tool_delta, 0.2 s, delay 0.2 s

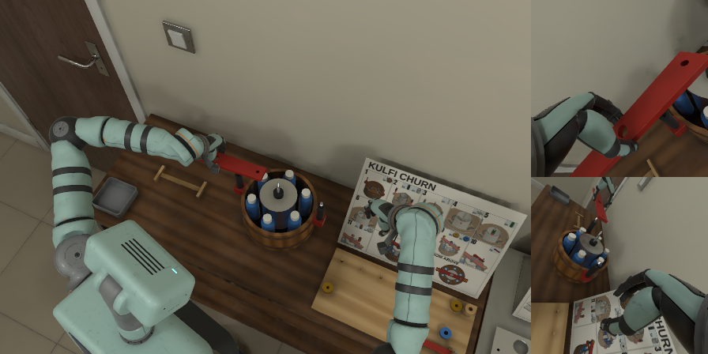R 231 1063 483, 0 100 0, -40 0 92, 40, tips 12 13 105, 17 65 105, 3 65 105. L -175 1103 707, 0 100 -1, -42 -1 -91, 34, tips 13 -15 105, 17 -61 105, 3 -62 105. Base. Camera 1352, -3 86 50, 100 4 0

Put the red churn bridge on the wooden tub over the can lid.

R500499500500500500501t500500500m500500500 L600496487500500500485t501475493i500516496m500509498 B500500500
